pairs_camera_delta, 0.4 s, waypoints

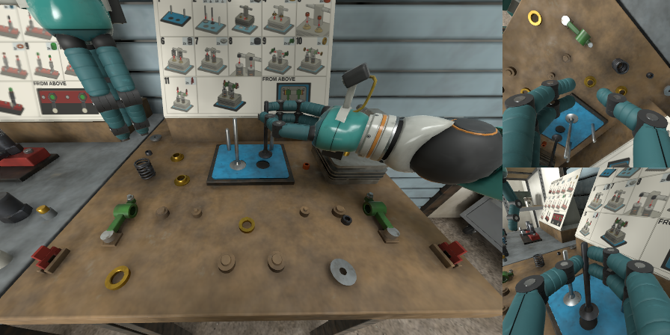R 34 -93 300, -82 -33 46, 57 -53 63, 3, tips 0 -11 146, 12 9 147, -12 9 147. L -170 -64 229, 0 76 65, -64 -50 58, 25, tips 0 21 146, 12 -21 147, -12 -21 147. Base. Head 0 40. Camera 250, 0 -77 -64

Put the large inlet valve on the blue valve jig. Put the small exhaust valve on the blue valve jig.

R: position x=-1 y=+17 z=+12 rotation rx=+0.8 ry=-1.4 rz=+1.7 grip=-3 thumb thumb_x=+0 thumb_y=+11 thumb_z=-5 index index_x=+0 index_y=-9 index_z=-4 middle middle_x=+0 middle_y=-9 middle_z=-4 | L: position x=+0 y=+0 z=+0 thumb thumb_x=+0 thumb_y=+0 thumb_z=+0 index index_x=+0 index_y=+0 index_z=+0 middle middle_x=+0 middle_y=+0 middle_z=+0 | base forward=+0 left=+0 turn_left=+0.0
